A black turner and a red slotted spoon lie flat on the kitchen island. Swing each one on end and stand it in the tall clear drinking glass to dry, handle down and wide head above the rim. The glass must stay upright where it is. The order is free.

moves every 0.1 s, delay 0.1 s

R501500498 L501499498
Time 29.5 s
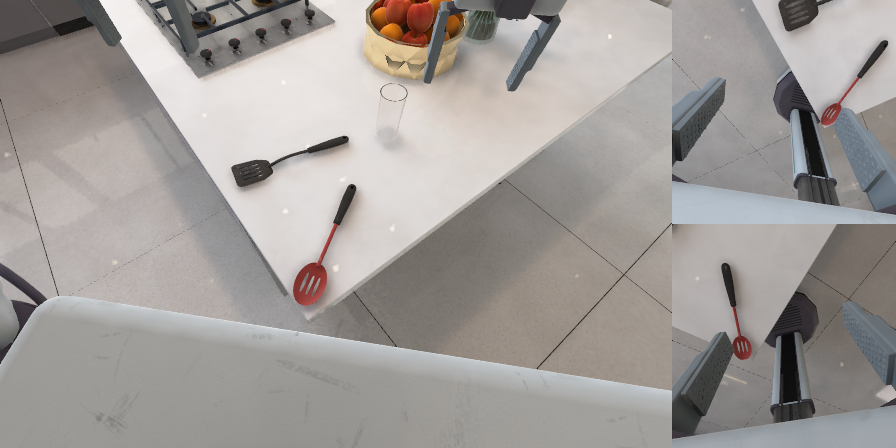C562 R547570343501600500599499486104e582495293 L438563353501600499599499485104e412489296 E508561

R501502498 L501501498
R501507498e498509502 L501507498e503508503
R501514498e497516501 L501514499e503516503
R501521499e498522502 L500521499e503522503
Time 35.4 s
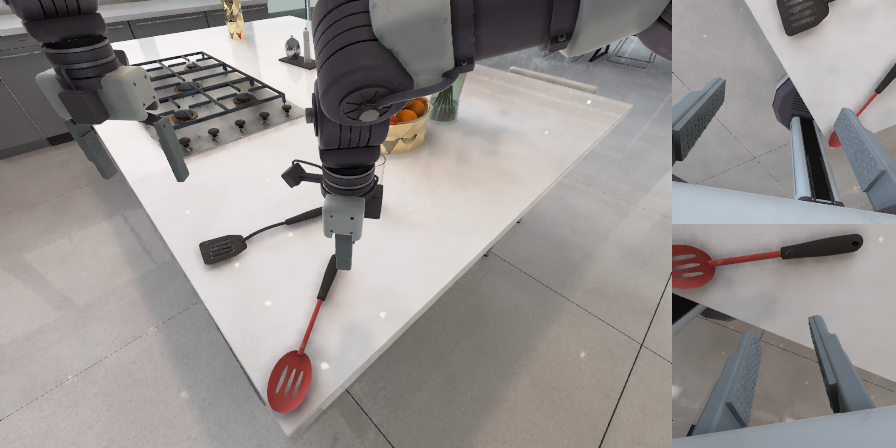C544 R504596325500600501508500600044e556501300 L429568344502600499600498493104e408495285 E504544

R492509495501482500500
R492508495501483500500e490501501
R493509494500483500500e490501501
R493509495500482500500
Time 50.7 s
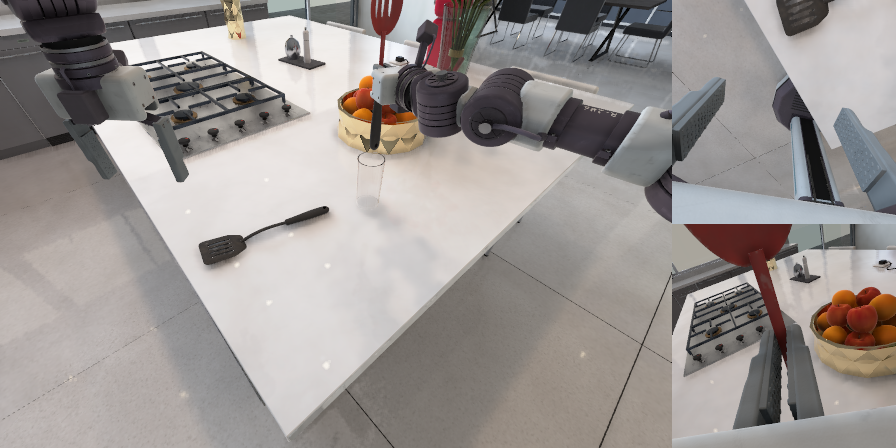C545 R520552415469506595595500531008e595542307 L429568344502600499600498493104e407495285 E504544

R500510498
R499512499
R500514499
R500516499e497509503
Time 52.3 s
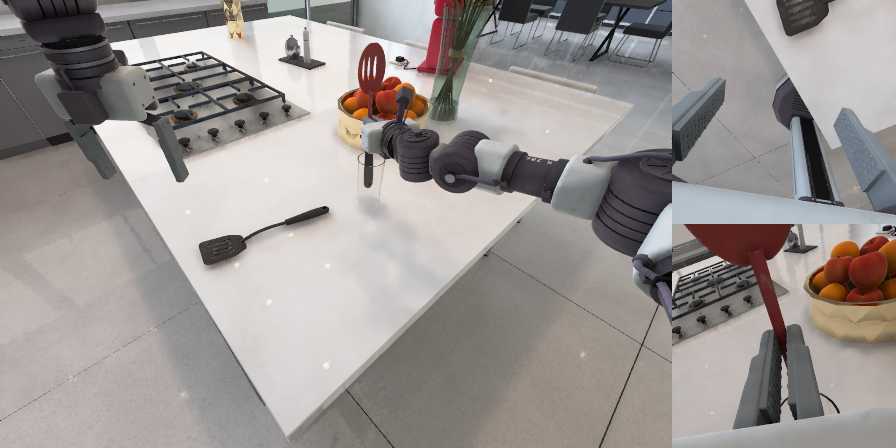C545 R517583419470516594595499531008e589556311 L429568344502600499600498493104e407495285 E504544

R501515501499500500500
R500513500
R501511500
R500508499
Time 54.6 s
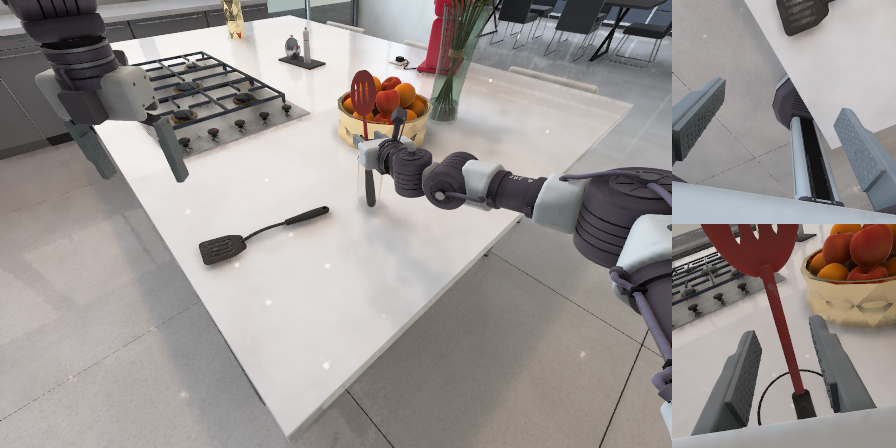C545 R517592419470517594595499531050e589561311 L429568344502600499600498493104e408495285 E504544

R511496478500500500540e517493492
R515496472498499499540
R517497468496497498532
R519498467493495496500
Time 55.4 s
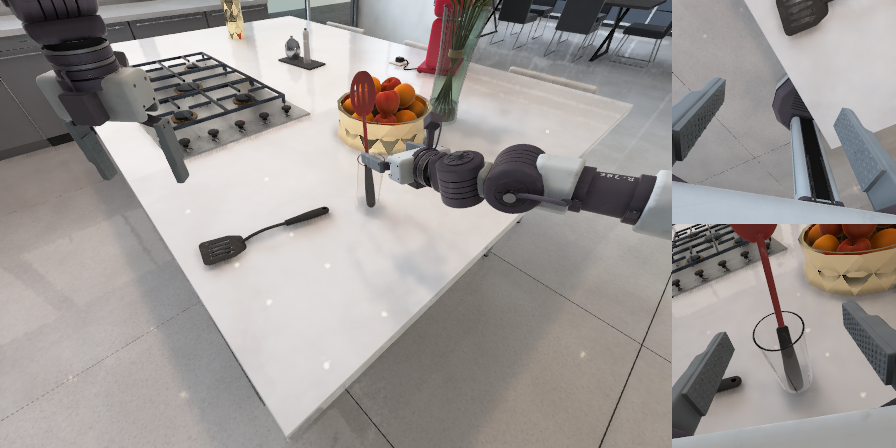C544 R530591397462535586591497542104e610548298 L429568344502600499600498493104e407495285 E504544

R520501476487491494500e512481487
R523503476486491494500e511481486
R525502476487492493500
R529502476488493494500
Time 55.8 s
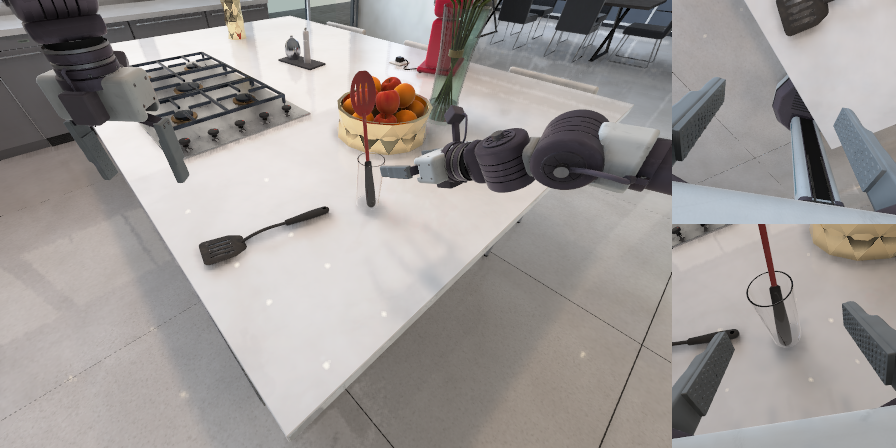C544 R540592387456554572584497554104e616540291 L429569344502600499600498493104e407495285 E504544

R530502477490493495500
R528501480493495496500
R524500484495497497500
R518499489
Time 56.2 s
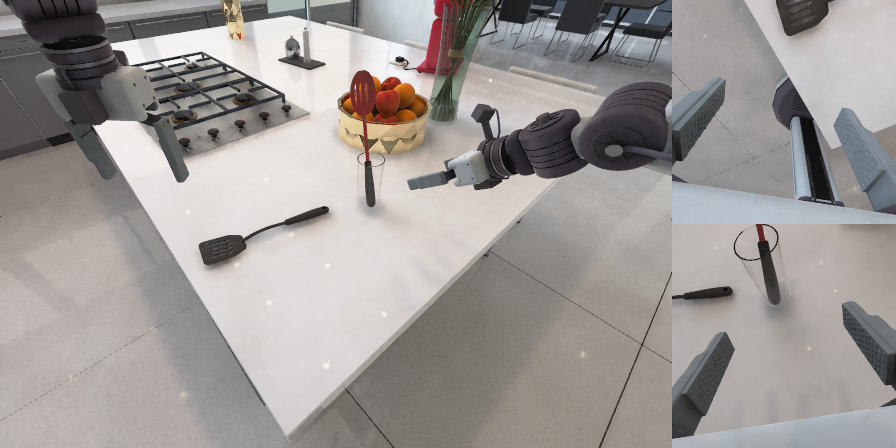C544 R552593378455565561579499561104e622537284 L428568344501600499600499493104e407495285 E504544

R513498493
R506499496
hold
hold
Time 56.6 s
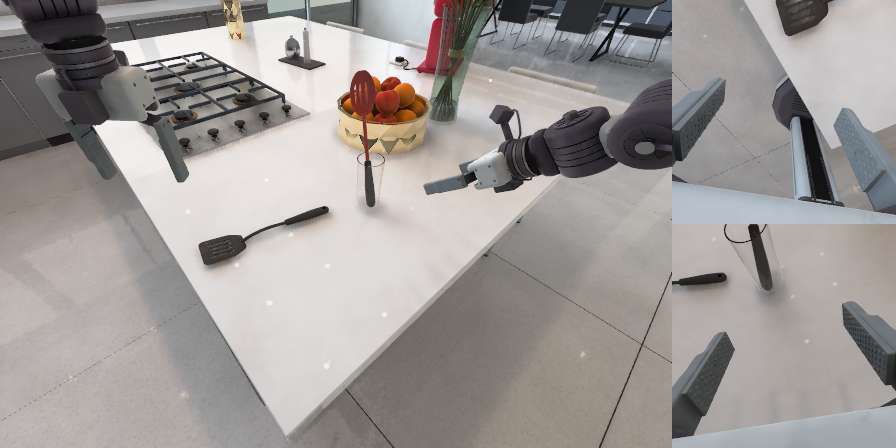C544 R556593376455566560579499561104e624538282 L428568344501600499600499493104e407495285 E504544

R500499499
hold
L499499498
L496498498501500500500
L493496499502499499500
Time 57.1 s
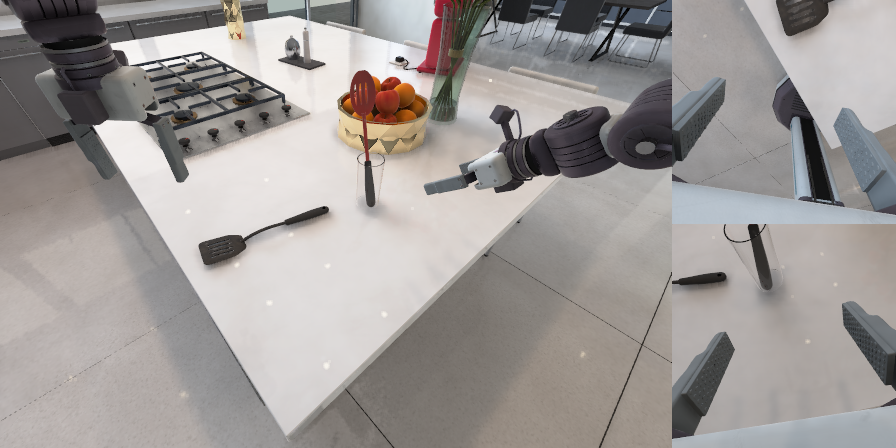C544 R556593376455566560579499561104e624538282 L428568344501600500600499493104e407495285 E504544

L489493499503498498500
L485491499504498498500
L482489499505498498500e490498487
L479488499506497497500e487498483
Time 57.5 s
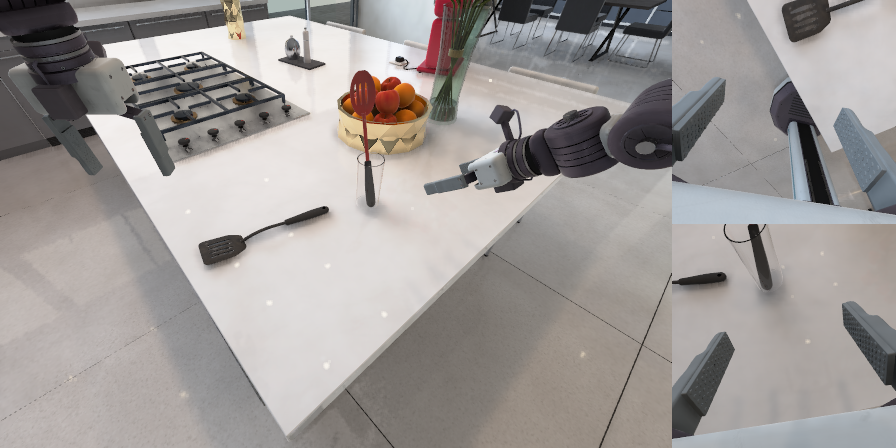C545 R556593376455566560579499561104e624538282 L422565344504600506600496495104e402494280 E504544

L476487498507496496500e484500481
L474487497508496496500e481503479
L471487496508496495500e479504477
L469487495509496494500e477507474
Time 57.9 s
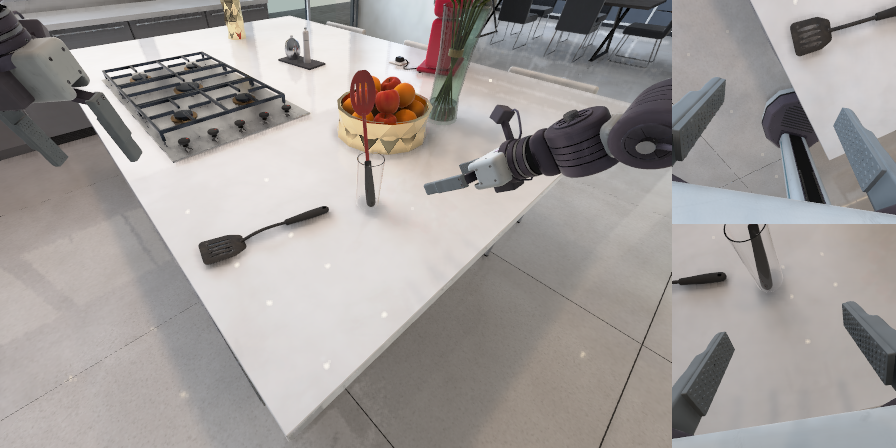C544 R556593376455566560579499561104e624538282 L411559344510598517599490500104e393495270 E504544

L469488495510496494500e475510473
L469490494511497494500e474514472
L469492494511497493500e474518471
L470496494511497491500e474523471
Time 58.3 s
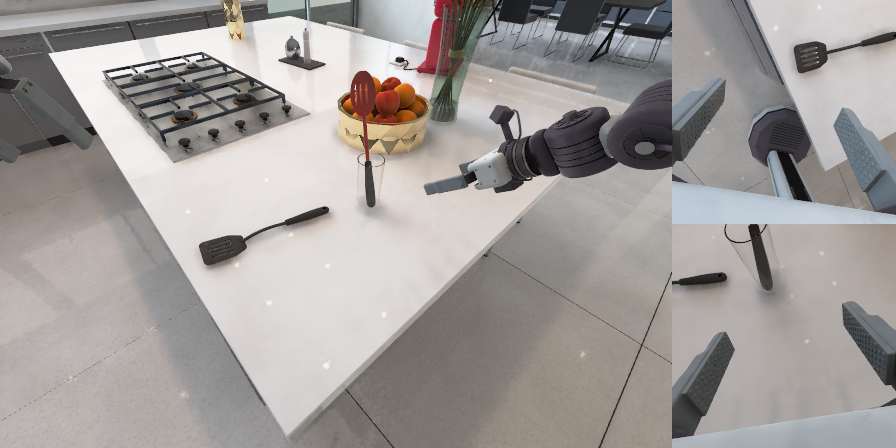C544 R556593376455566560579499561104e624538282 L397555342519593533598479503104e382501256 E504544

L473499495512498490500e474527473
L475503496513499490500e473534475
L478508499513501489500e474540479
L484515503514504488500e475547485
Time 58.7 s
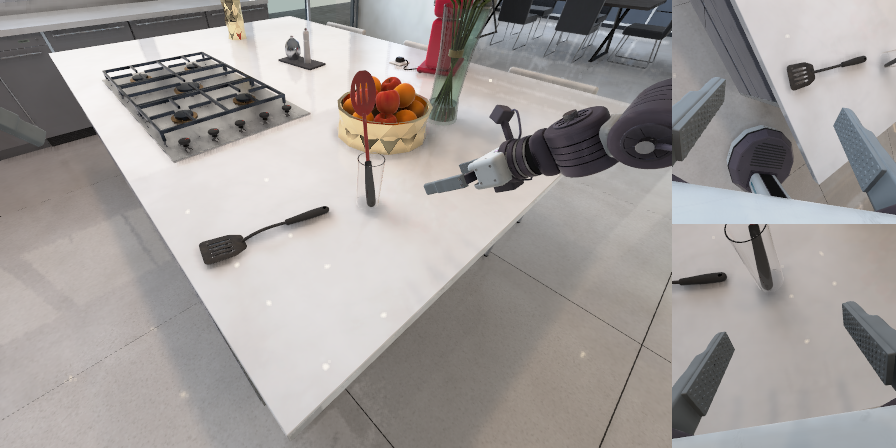C544 R556592376455566560579499561104e624538282 L386556341532581549593464498104e370516245 E504544

L491522508515508488500e477555492
L500530514516512488500e481560501
L509535519516514489500e487561511
L519540523518517490500e492562518
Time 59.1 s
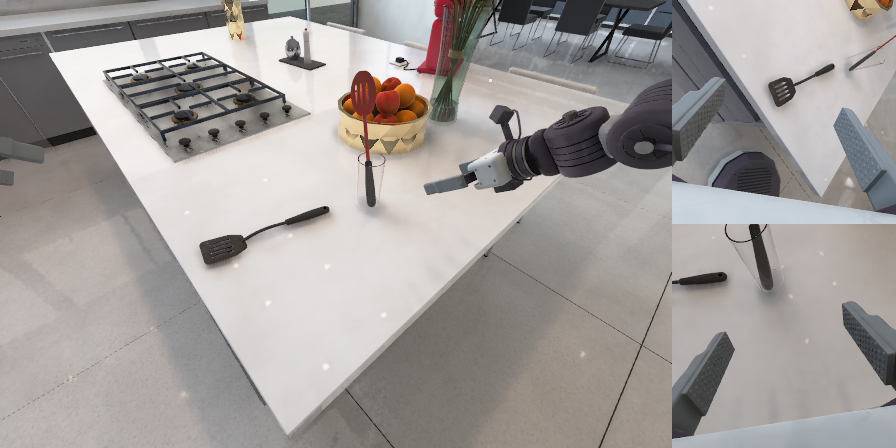C544 R557592376455566560579499561104e624538282 L386568347554561558583451474104e363541244 E504544

L529542525520519491500e498563524
L540541527521519492500
L551541529523519493500
L561535531525519494500
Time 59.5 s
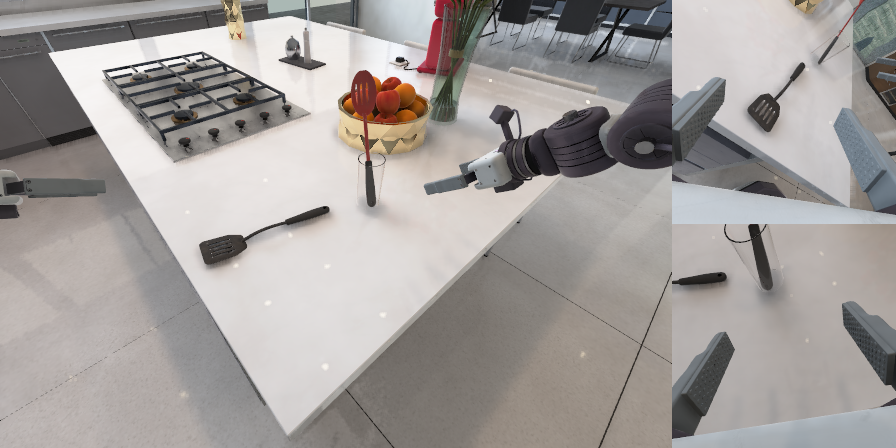C544 R557592376455566560579499561104e624538282 L401586359577534554564456437104e364567256 E504544

L572531531526519495500
L582524529528518496500
L591517526529517496500
L599512521529517497500
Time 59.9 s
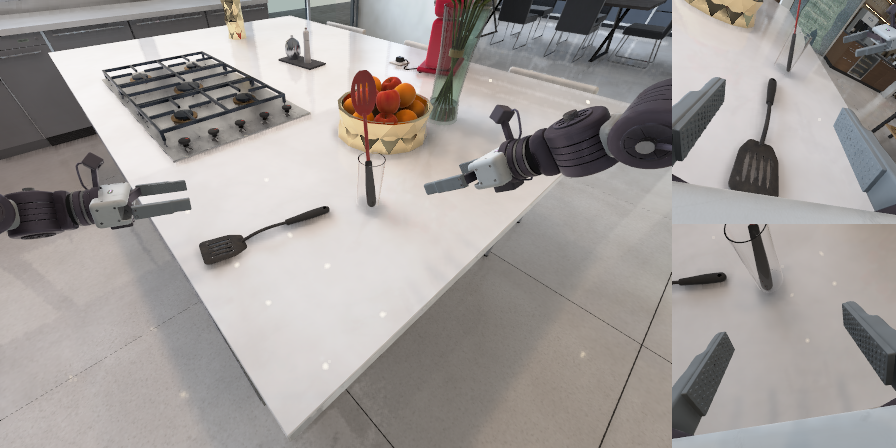C544 R556593376455566560579499561104e624538282 L435598371592509539540484410104e377587277 E504544

L605506515527518498500
L610503507522519500500
L605503498513520505500
L586506492502518511500
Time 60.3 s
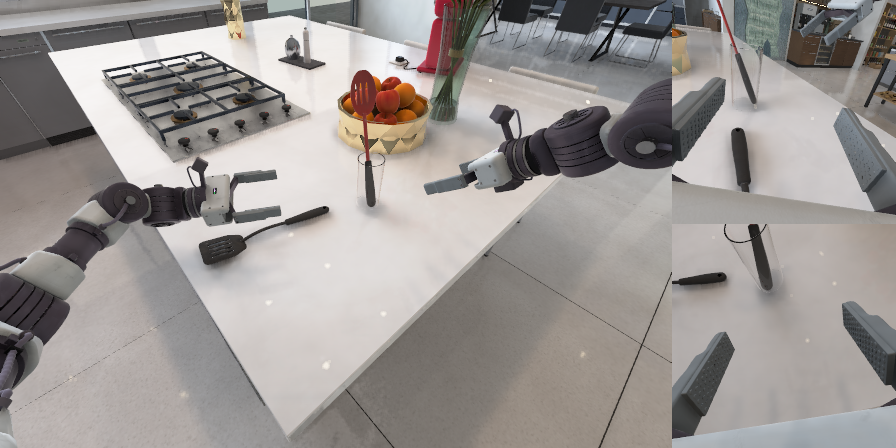C545 R556593376455566560579499561104e624537281 L480601375599501512512514402104e399590300 E504544

L564510488494515517500e539466541
L540514488488511523500e532457533
L520514491486507527500e530452528
L506514495486503528500e528451523
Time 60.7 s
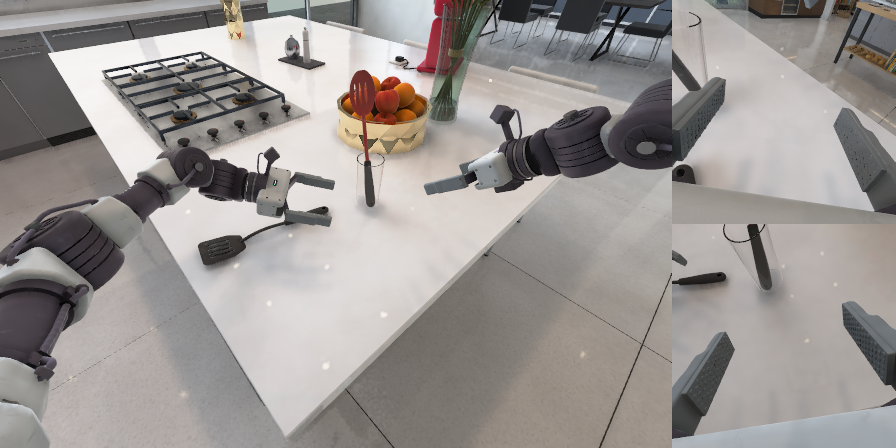C545 R556593376455566560579499561104e624538281 L500606372595531492492500400104e413575314 E504544

L496513497487500529500e528451519
L487511498489497529500e526455514
L481509499491495529500e526458510
L478508500493494527500e527463507
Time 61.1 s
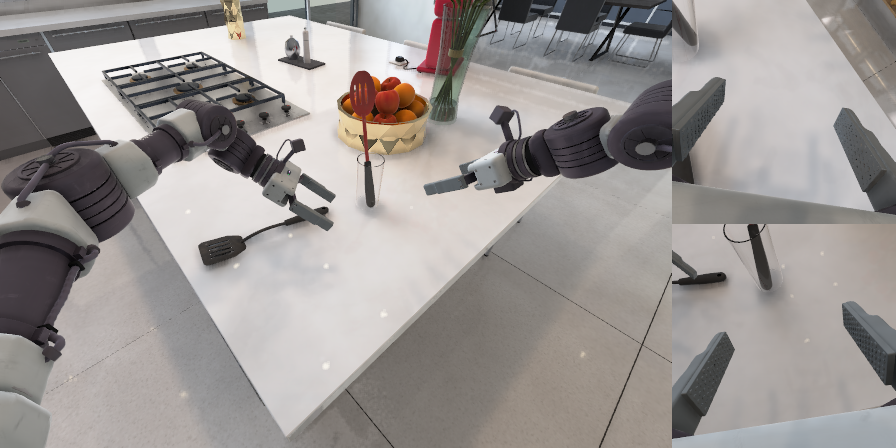C545 R556593376455566560579499561104e624538281 L496612372575565486499480402104e421556320 E504544

L475506501495494526500e528465506
L473505501496493525500e527469504
L472503502497493523500e526473503
L472500502499493521500e525476501
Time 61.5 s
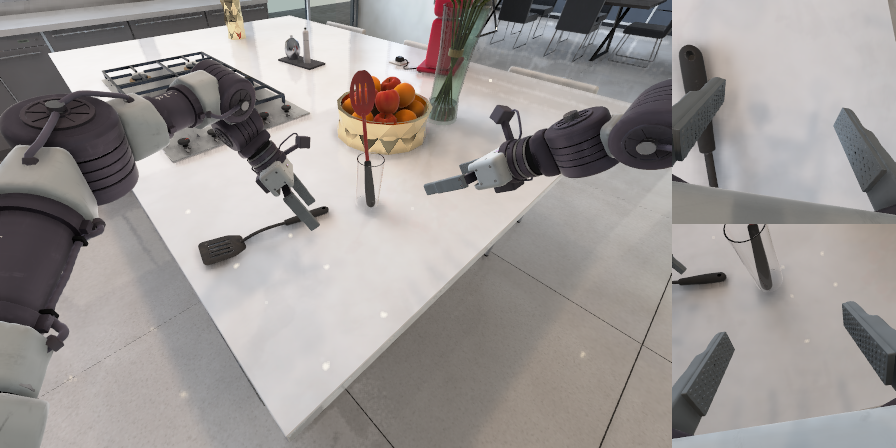C545 R556593376455566560579499561104e624538281 L485614373548587487518476404104e430542322 E504544

L471497503500493520500e523479500
L471495503501492518500e522482500
L472493503501492516500e519484499
L473491503502493515500e519485499
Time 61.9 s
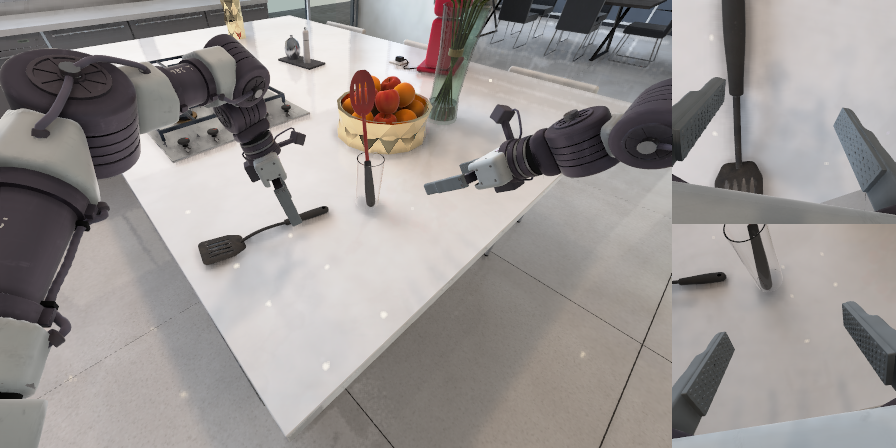C545 R556593376455566560579499561104e624538281 L473613376525596492534483408104e436533321 E504544

L475490503502494514500e520488499
L478489503502494512500e518491499
L481490503502494510500e514492498
L483491502502495508500
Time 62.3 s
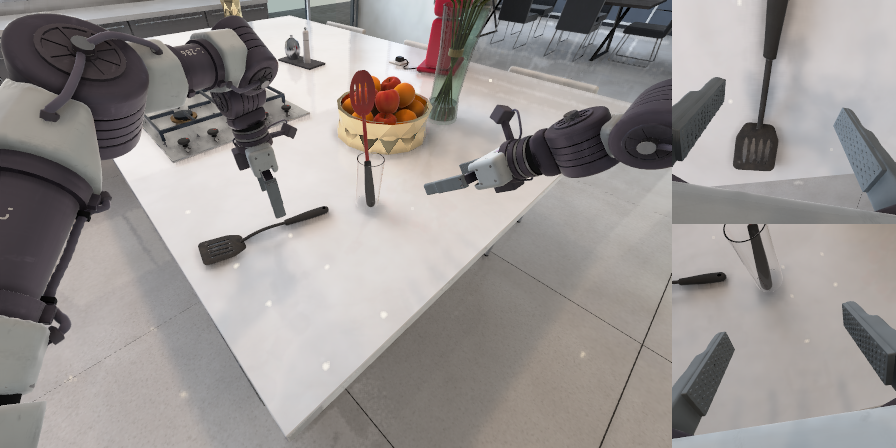C545 R556593376455566560579499561104e623538281 L464609378508600496545493411104e441528320 E504544

L486492501502497506500
L490494499501498505500
L493496499501498503500
hold
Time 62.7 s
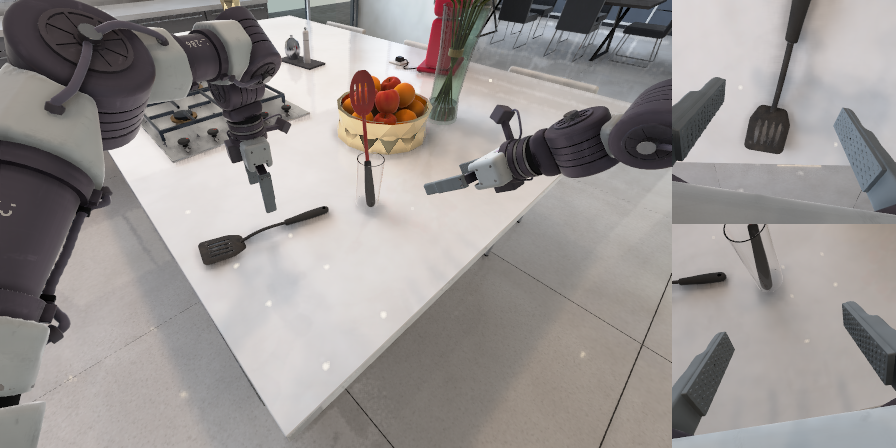C545 R556593376455566560579499561104e624538281 L460606379501600498549498413104e443526319 E504544

hold
L499500497
hold
L499500497500500500460
L499504497500500500460
L498509497500500500460
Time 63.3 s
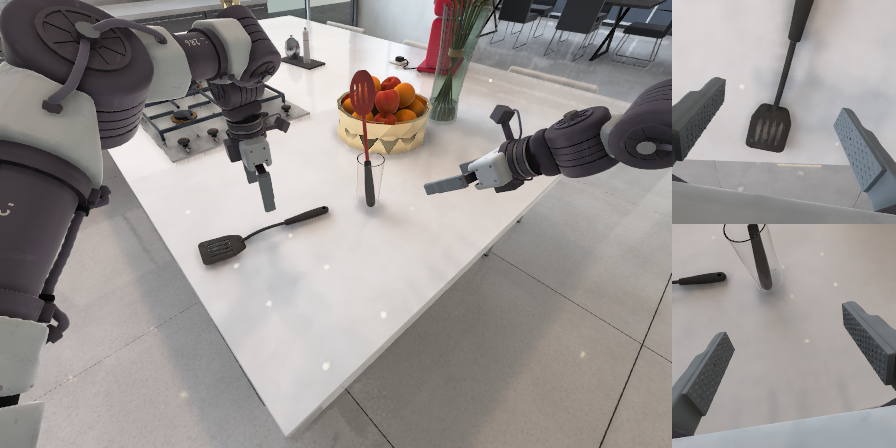C545 R556593376455566560579499561104e624538281 L460607379500600499549499413100e443526319 E504544

L497514496500500500460
L497519495500500500460
L497522495500500500460
L498523495500500500464
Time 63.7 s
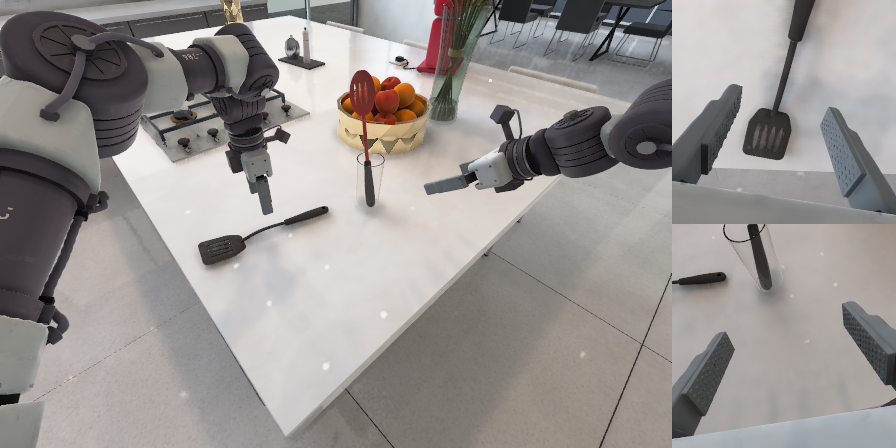C545 R556593376455566560579499561104e624538281 L459614378500600498549498413065e439530320 E504544

L498524496
L498523497
L498521497
L498519497
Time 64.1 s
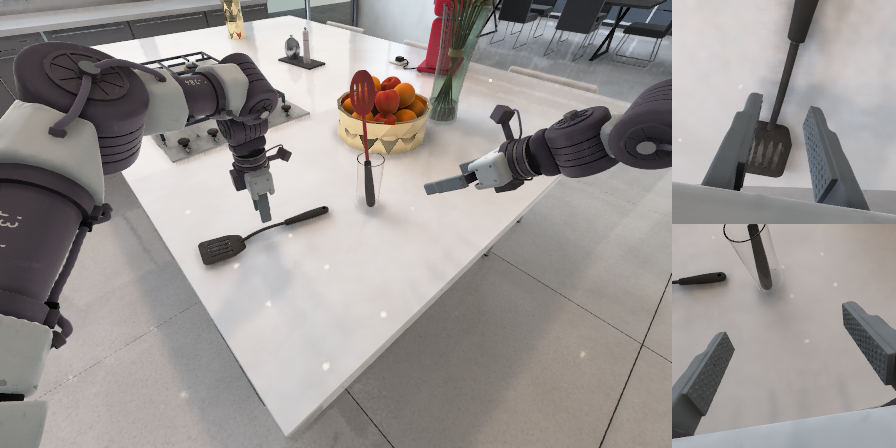C545 R556593376455566560579499561104e624538281 L459624378500600498549498413038e437535321 E504544

L498515498
L499510498
L499505498
hold
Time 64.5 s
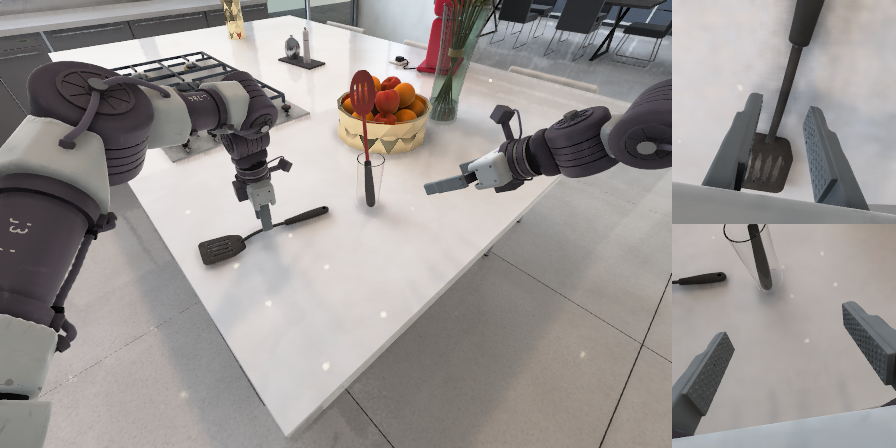C545 R556593376455566560579499561104e624538281 L458629377500600498549498413038e436539322 E504544

hold
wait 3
L499498497
hold
L499499497
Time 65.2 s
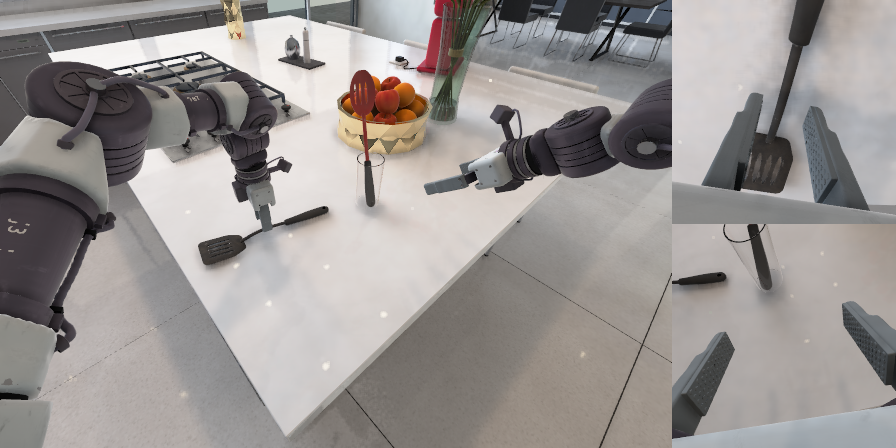C545 R556593376455566560579499561104e624538281 L458629377500600498549499413038e436538322 E504544

hold
hold
L499502499
L500506499
L500510499e506507502
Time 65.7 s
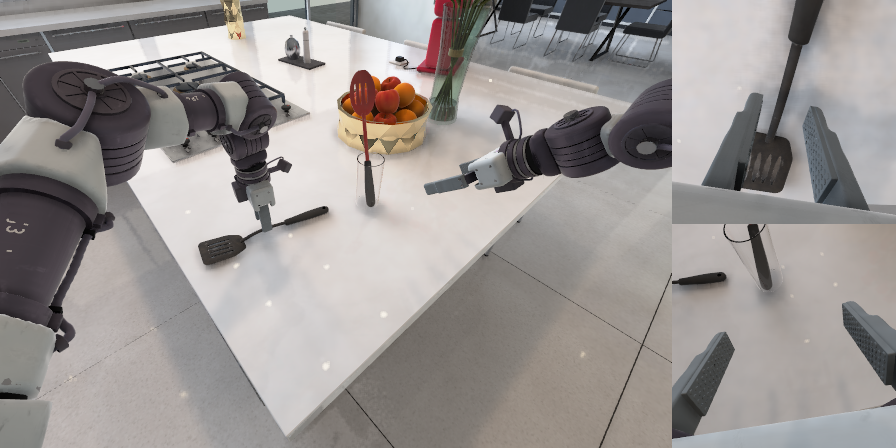C545 R556593376455566560579499561104e624538281 L458630377500600498549498413038e436539322 E504544

L500512499e506507502
L500513499
L500513499
L500510499
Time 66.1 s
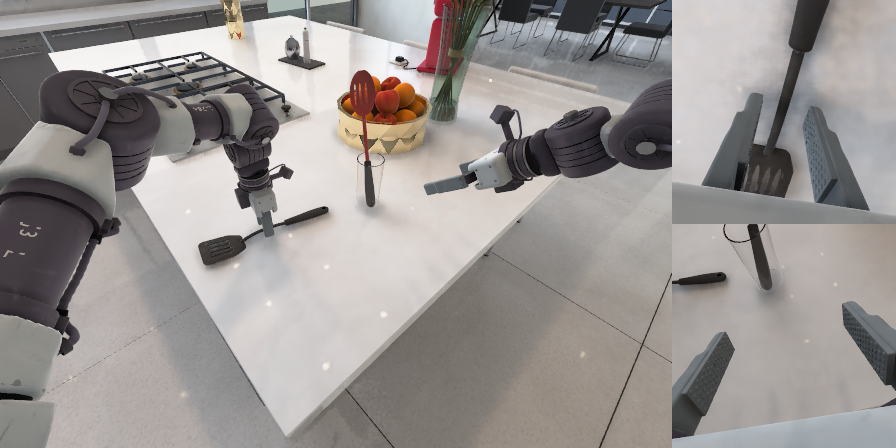C545 R556593376455566560579499561104e624538281 L459635378500600498549498413038e437542323 E504544

L499506499501499500500
L499503498
hold
hold
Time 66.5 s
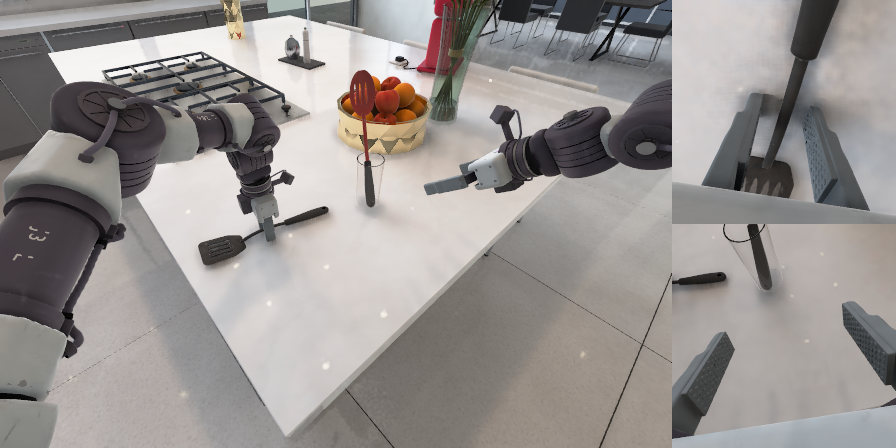C545 R556593376455566560579499561104e624538281 L459638378500600499550499413038e437543323 E504544

hold
L499500498500500499462
hold
hold
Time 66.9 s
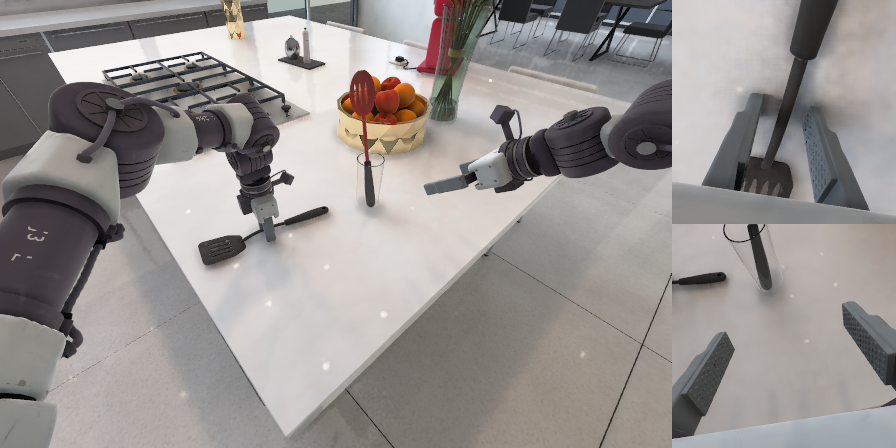C545 R556593376455566560579499561104e624538281 L459638378501600499550499413033e436544323 E504544

hold
hold
hold
hold
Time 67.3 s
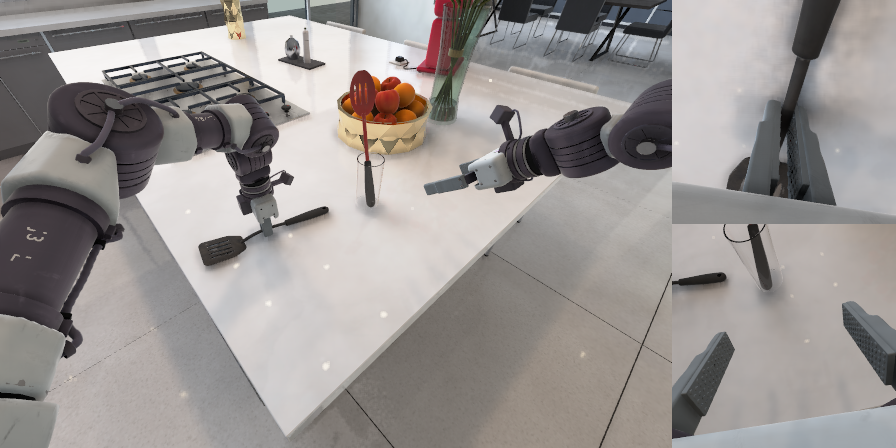C545 R556593376455566560579499561104e624538281 L459638378501600499550499413009e436544323 E504544

hold
hold
hold
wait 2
L500494498
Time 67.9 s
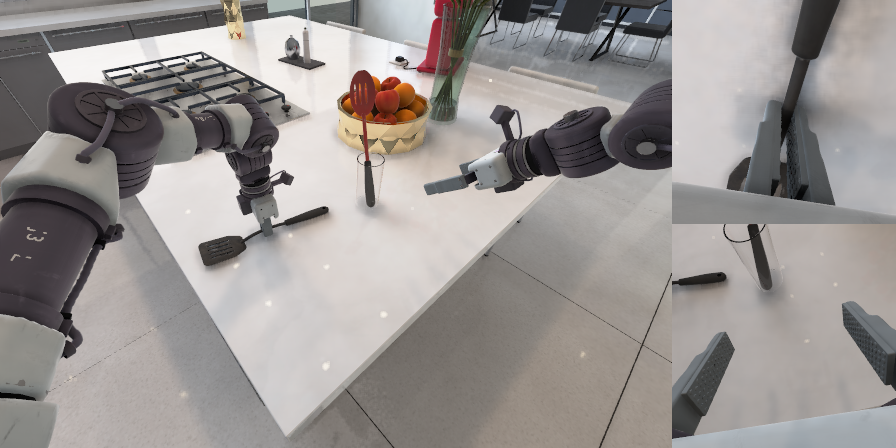C545 R556593376455566560579499561104e624538281 L459638378501600499550499413008e436544323 E504544

L501489498
L502483497
L502478497
L502472498500501501500
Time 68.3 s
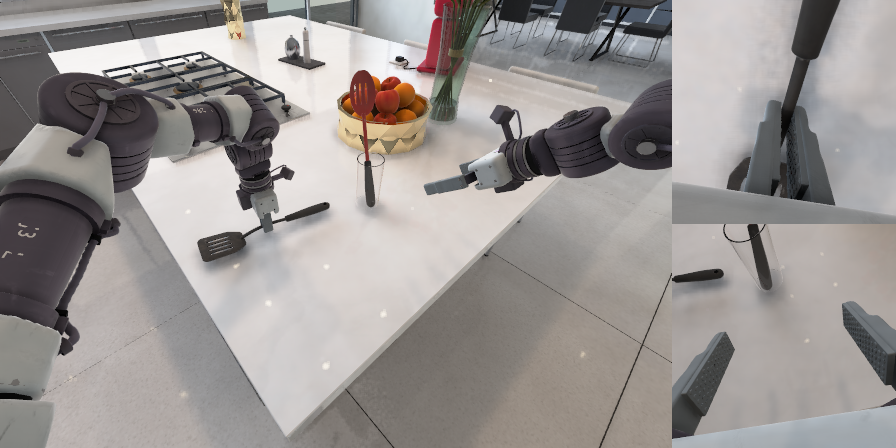C545 R556593375455566560579499561104e624538281 L460632377501600499550499413008e436539322 E504544

L503468498501502501500
L504466499503504502500
L504467498505506503500
L504467500507509505500
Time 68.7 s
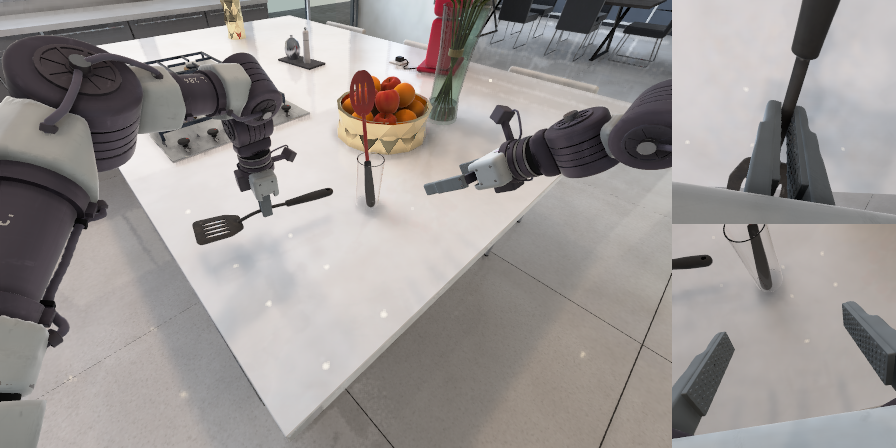C545 R556593375455566560579499561104e624538281 L462618377498600503544504410008e436530320 E504544

L503468501508511506500
L504470502509512506500e504477492
L503474502510512506500e503478492
L502477502510513507500
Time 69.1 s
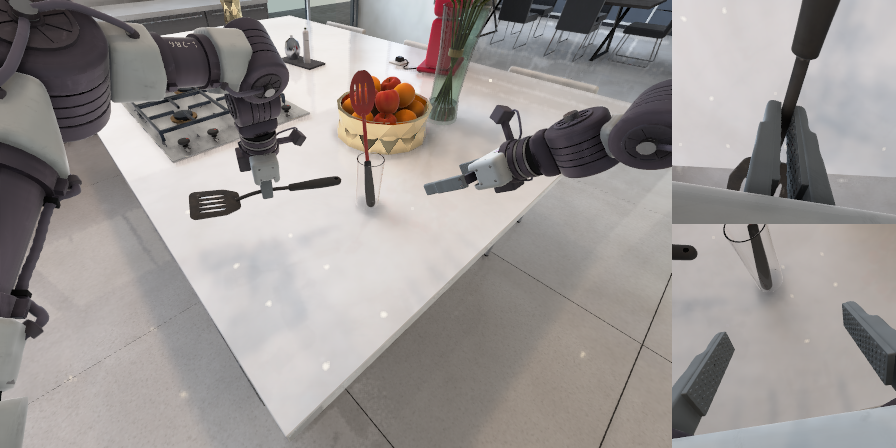C545 R556593376455566560579499561104e624538281 L463606379490598517527519406008e436520316 E504544

L503479502510513507500
L503480503509512506500
L504481504510512506500
L505482504510512506500
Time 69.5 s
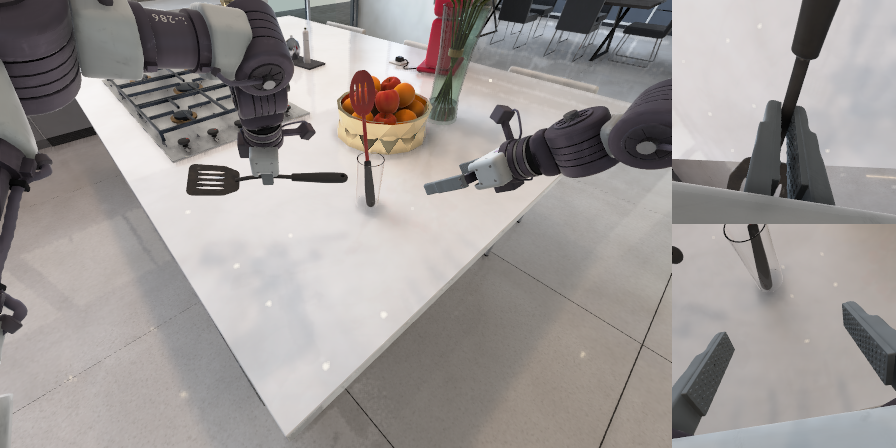C545 R556593376455566560579499561104e624538281 L465598380485593533507535406008e435513312 E504544

L506482504510513506500
L506483503509513506500
L505483503510512506500
L505484504510512507500
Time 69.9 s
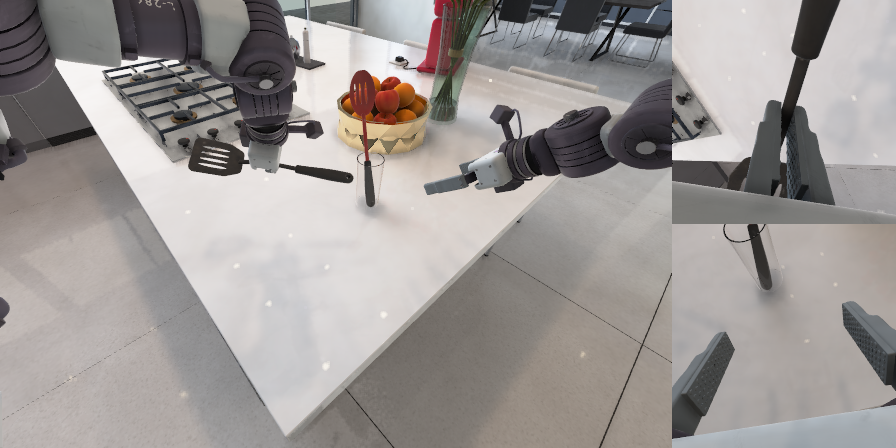C545 R556593376455566560579499561104e623538281 L468591382484586549485548413008e434508309 E504544

L505484504510512507500e496500499
L506485504510513506500
L506485504510513506500
L506484503510513506500
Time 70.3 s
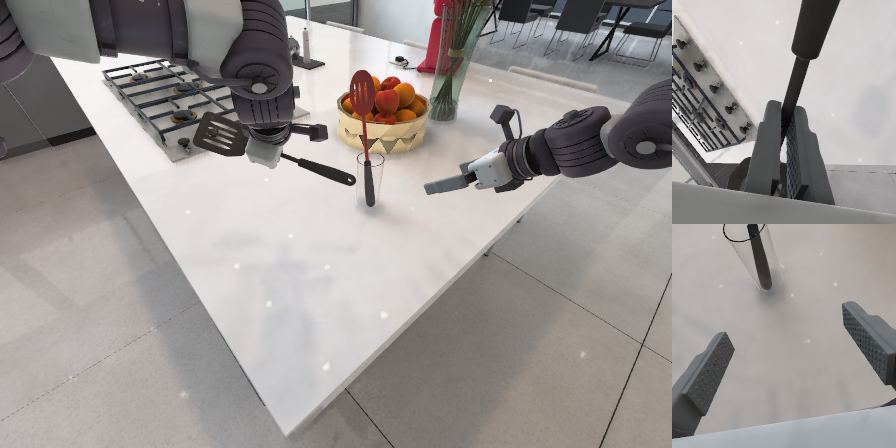C545 R556593376455566560579499561104e624538281 L471584385487576564465557426008e432506308 E504544

L507485503510512507500
L508486503510512507500
L508486503510513506500
L507485503509513506500
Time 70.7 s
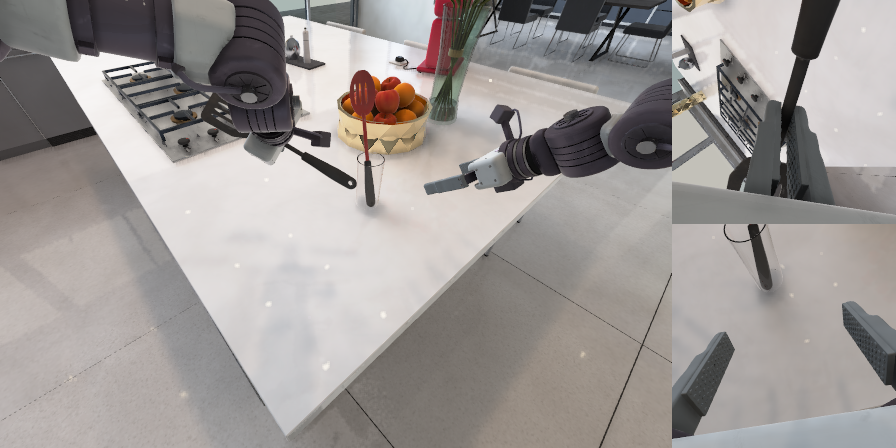C545 R556593376455566560579499561104e623538282 L474579386493564576446562443008e430504306 E504544

L507486503509512506500
L508487503510512506500
L509487504510513506500
L508486504510513506500
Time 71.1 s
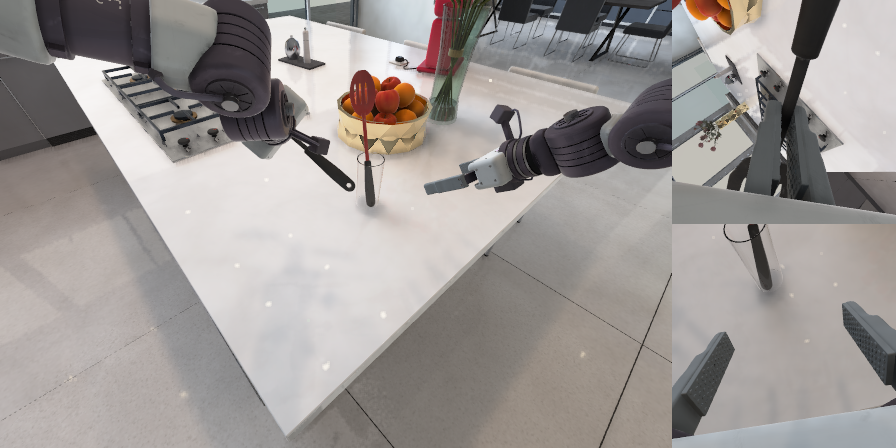C545 R556593376455566560579499561104e623538282 L478573388502553585431562463008e426504305 E504544

L508486503510513506500e482513503
L509487503510512506500
L510489503510513506500
L511489503510513506500
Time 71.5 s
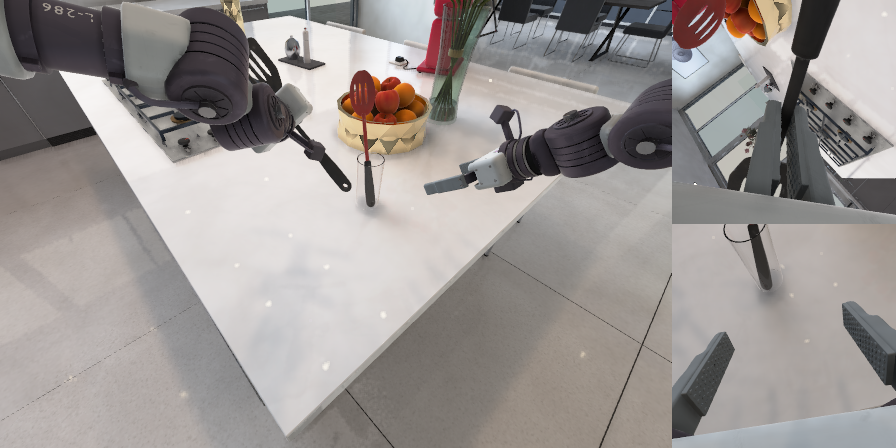C545 R556593376455566560579499561104e624538282 L482568390514541590420558486008e419508305 E504544

L511489502510513506500
L512488502510513506500
L512488501510513506500e482517501
L511489501510513506500e481522503
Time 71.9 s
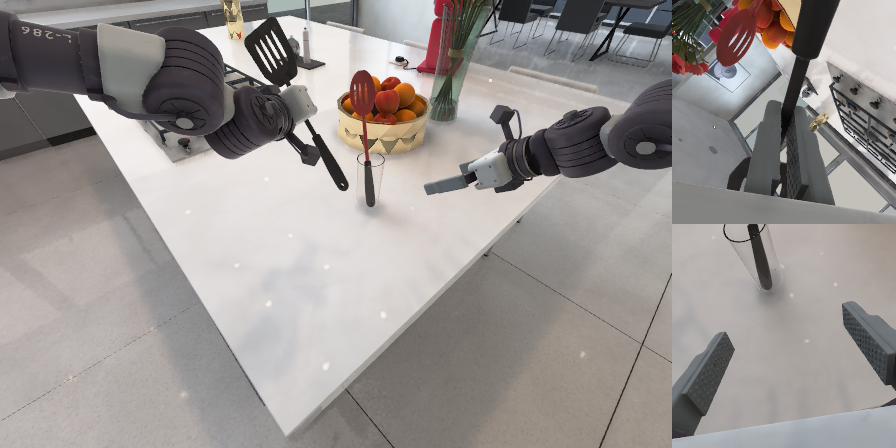C545 R556593376455566560579499561104e624538282 L487564392527530591414551509008e412513304 E504544

L512489502510513506500e483521503
L512488502510513506500
L512489502510513506500
L513490502510513506500
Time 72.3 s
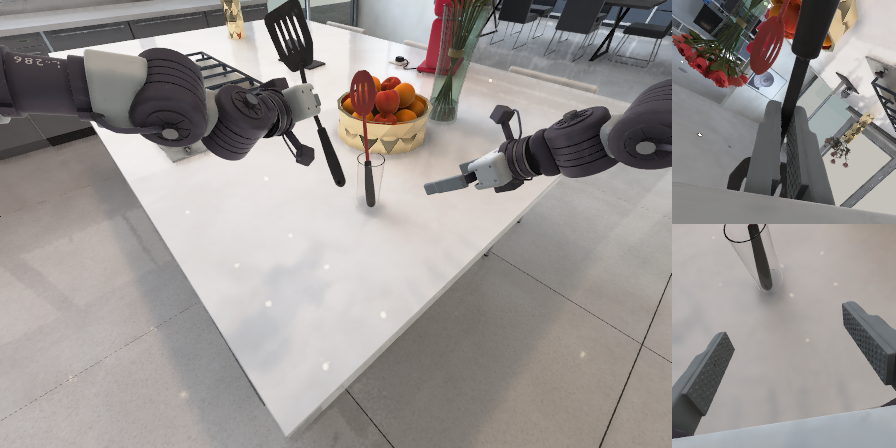C545 R556593376455566560579499561104e624538282 L492560394542521589413539531008e406519305 E504544

L514490502510513506500e495516505
L515490502510513507500e495519506
L515490502510513506500
L515491503510513506500
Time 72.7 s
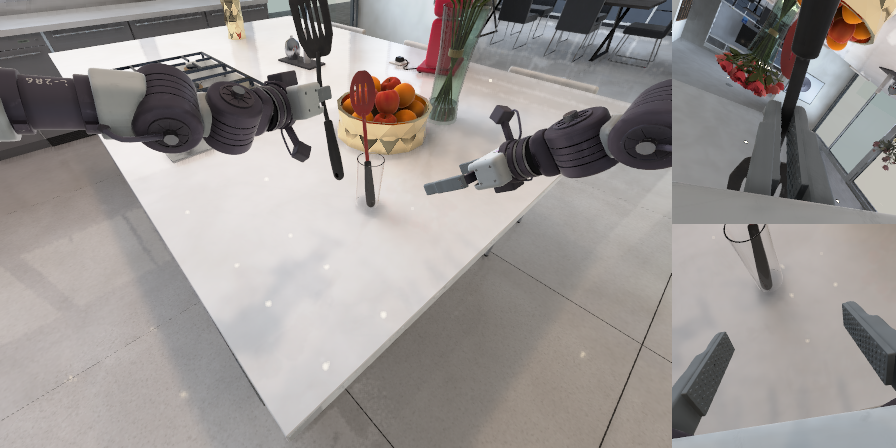C545 R556593376455566560579499561104e624538282 L499556396556514582418525552008e404525306 E504544

L517492503510513506500
L519492504510513507500
L521493505510513507500
L524494507510513506500
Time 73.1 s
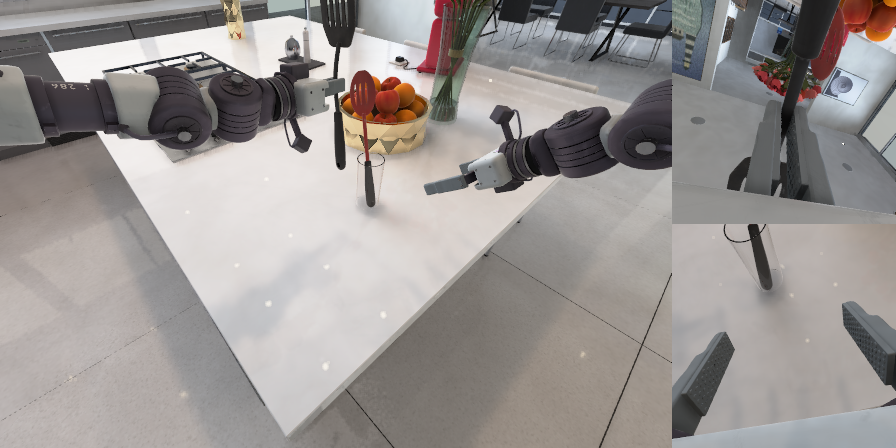C545 R556593376455566560579499561104e624538282 L507553398570509571428508569008e408528309 E504544

L527495509509512506500
L529497510507510505500
L529497511506507503500
L529500513504504502500e535507514
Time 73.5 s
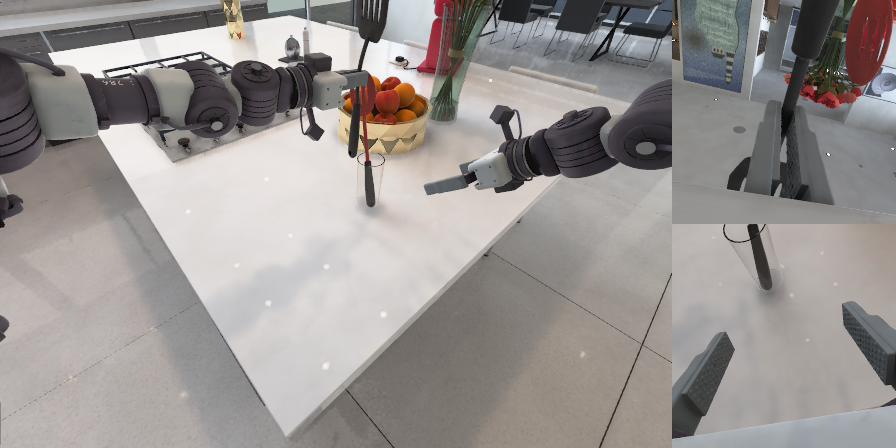C545 R556593376455566560579499561104e624538281 L519552404579507560440494580008e419530315 E504544

L527502513
L524503511
L519503510
L513502507
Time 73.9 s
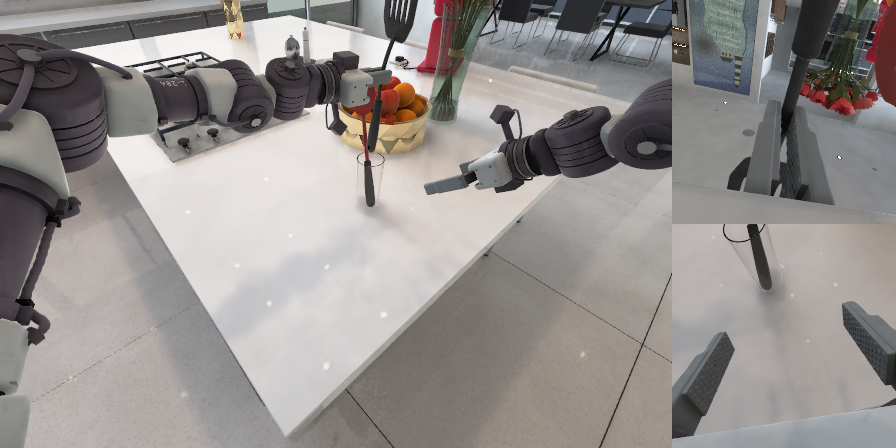C545 R556593376455566560579499561104e623538281 L530553409580507559441492580008e431533320 E504544

L509503504
L504501502
hold
L498498498
